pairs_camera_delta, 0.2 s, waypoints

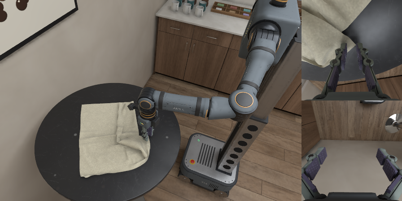R 345 -661 1321, -5 68 73, -38 66 -65, 106. L -13 151 957, -1 70 72, 58 -58 57, 22. Camera 1908, 5 -68 -73

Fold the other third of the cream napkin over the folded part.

R: position x=-1 y=+0 z=+0 rotation rx=+0.0 ry=-0.1 rz=+0.0 grip=+1 | L: position x=-2 y=+6 z=+5 rotation rx=+0.2 ry=-0.8 rz=+0.1 grip=-6
